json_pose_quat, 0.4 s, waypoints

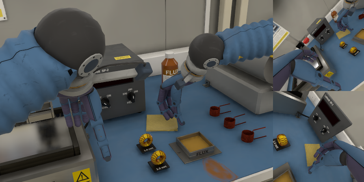R 765 -38 41, -5 -2 -100, 94 34 -6, 34, tips 15 17 144, 23 66 142, 6 66 142, -10 67 137. L 585 242 163, 0 0 -100, -100 0 0, 116, tips 36 13 143, 24 -121 139, 6 -117 142, -11 -114 137. Camera 144 291 463, 86 -29 -43, -35 -94 -5
{"right": {"position": [0.765, -0.038, 0.041], "rotation": [0.015, -0.575, -0.817, 0.025], "gripper": 0.034, "thumb": [0.015, 0.017, 0.144], "index": [0.023, 0.066, 0.142], "middle": [0.006, 0.066, 0.142], "ring": [-0.010, 0.067, 0.137]}, "left": {"position": [0.585, 0.242, 0.163], "rotation": [0.001, 0.707, -0.707, -0.001], "gripper": 0.116, "thumb": [0.036, 0.013, 0.143], "index": [0.024, -0.121, 0.139], "middle": [0.006, -0.117, 0.142], "ring": [-0.011, -0.114, 0.137]}}

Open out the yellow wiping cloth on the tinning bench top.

{"right": {"position": [0.766, -0.037, 0.041], "thumb": [0.015, 0.018, 0.144], "middle": [0.006, 0.066, 0.141]}, "left": {"rotation": [0.000, 0.707, -0.707, -0.001], "gripper": 0.031, "thumb": [0.064, -0.118, 0.084], "index": [0.027, -0.159, 0.114], "middle": [0.004, -0.171, 0.120], "ring": [-0.018, -0.158, 0.117]}}
